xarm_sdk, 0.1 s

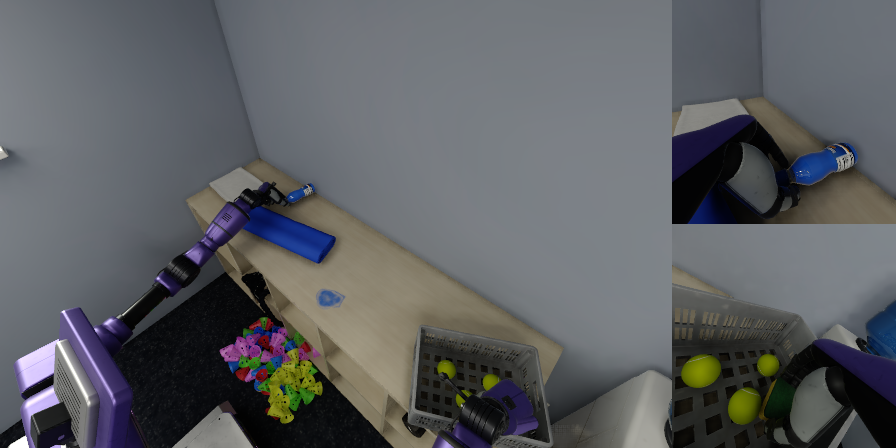R 1015 -747 882, 0 0 -100, 94 -35 0, 75, tips 26 29 218, 37 131 220, 7 130 220, -21 123 213, -48 127 191. L 1251 653 841, 58 -19 -79, -30 -95 1, 26, tips 26 -45 217, 27 -119 219, 11 -76 130, -17 -70 116, -38 -68 105. Camera 517 -648 2116, 45 52 -72, 70 -71 -8
right.set_servo_cartesian([1014.7, -746.6, 881.7, 179.8, 0.2, 69.8])
right.set_gripper_position(378)
right.move_thumb(26.3, 29.3, 218.0)
right.move_index(36.6, 130.7, 219.7)
right.move_middle(7.0, 129.7, 219.9)
right.move_ring(-21.4, 123.5, 212.7)
right.move_little(-48.4, 126.9, 191.2)
left.set_servo_cartesian([1250.9, 653.5, 841.2, 179.5, -37.6, -17.1])
left.set_gripper_position(129)
left.move_thumb(26.4, -45.5, 217.3)
left.move_index(26.5, -118.6, 219.4)
left.move_middle(11.2, -75.9, 129.7)
left.move_ring(-17.4, -70.5, 115.8)
left.move_little(-37.6, -68.1, 104.6)

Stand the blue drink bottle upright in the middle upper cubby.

right.set_servo_cartesian([1012.3, -746.6, 858.9, 180.0, -0.1, 69.7])
right.set_gripper_position(301)
right.move_thumb(26.4, 33.6, 217.7)
right.move_index(36.6, 127.8, 219.3)
right.move_middle(7.1, 126.8, 218.9)
right.move_little(-48.4, 126.8, 191.2)
left.set_servo_cartesian([1250.7, 653.0, 841.2, 179.8, -37.8, -17.0])
left.set_gripper_position(130)
left.move_thumb(26.6, -45.3, 217.4)
left.move_index(26.1, -118.2, 219.4)
left.move_middle(11.1, -76.2, 130.2)
left.move_ring(-17.5, -70.5, 115.9)
left.move_little(-37.0, -68.4, 104.8)
